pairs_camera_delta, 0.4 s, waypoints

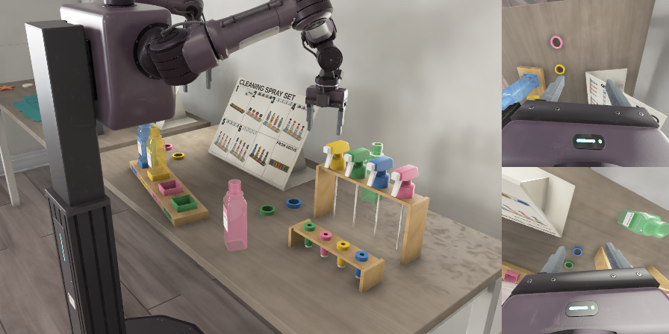R 216 -114 1437, 0 92 40, 91 17 -38, 78. L -197 -292 1787, 0 92 40, 88 -19 43, 80. Base. Camera 679, 0 -92 -40

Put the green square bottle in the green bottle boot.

R: position x=-2 y=-1 z=+0 rotation rx=+0.0 ry=+0.0 rz=-0.1 | L: position x=-2 y=+0 z=+0 rotation rx=-0.1 ry=+0.0 rz=-0.1 | base forward=+25 left=-29 turn_left=+0.0
